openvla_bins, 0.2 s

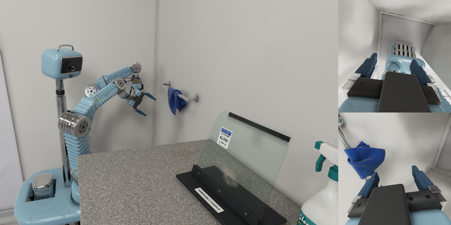R -116 -35 1375, 69 44 57, -52 85 -2, 94. L -223 -79 1640, -5 95 30, 37 29 -88, 94. Camera 1382, 4 -95 -30

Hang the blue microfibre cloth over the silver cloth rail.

124 128 126 126 128 130 254 128 128 128 128 128 128 255
